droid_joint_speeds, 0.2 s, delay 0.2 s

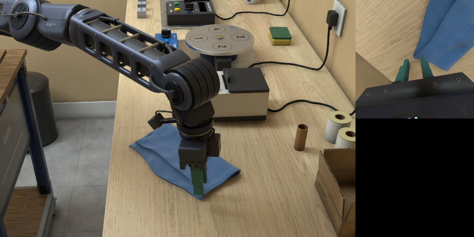R joints 128 76 -36 19 36 82 -34, -593 -844 945, -7 -8 -99, 96 -27 -5, 28. Camera -1291 -765 1574, 83 -4 -56, -5 -100 -1

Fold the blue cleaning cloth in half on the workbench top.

[-0.32, -0.39, -0.13, 0.85, 0.01, -0.25, 0.43, 0.75]
